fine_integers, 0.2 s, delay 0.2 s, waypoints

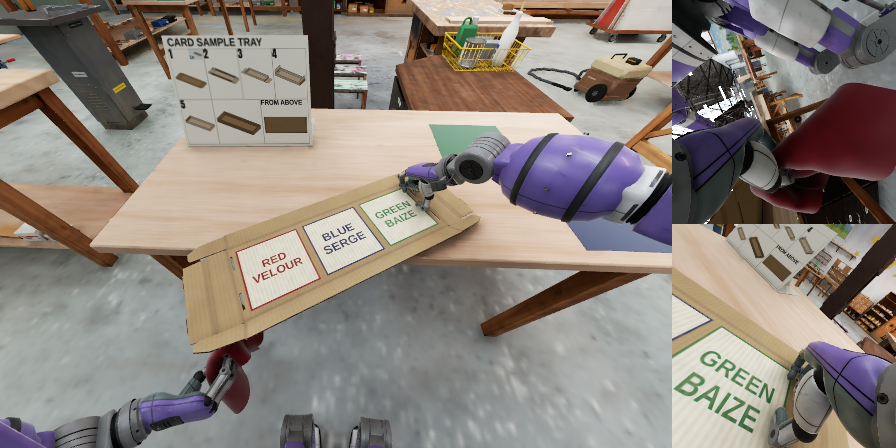R 608 -181 839, 0 0 -100, 89 46 0, 27, tips 16 18 106, 17 76 107, 6 44 73, -10 41 65. L 231 230 735, 90 -28 -33, 30 95 0, 0, tips 16 -39 125, 21 -50 126, 7 -50 126, -13 -47 122. Base. Camera 171 3 1275, 62 3 -78, 4 -100 0
60782,-18081,83868,16299,26856,73,2693,1582,1792,10623,1654,7605,10704,633,4365,7340,-989,4055,6524,23078,23049,73451,2884,18921,-2068,0,1562,-3905,12480,2128,-5035,12566,731,-4987,12572,-1271,-4720,12155,0,0,0

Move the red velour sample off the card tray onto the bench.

60669,-18079,83605,16321,26867,41,2707,1566,1776,10698,1637,7703,10775,634,4366,7351,-988,4054,6445,22636,24031,73251,2882,18916,-2066,0,1912,-7277,10757,1879,-2944,11537,525,-3941,12001,-1268,-4799,12146,59,0,0
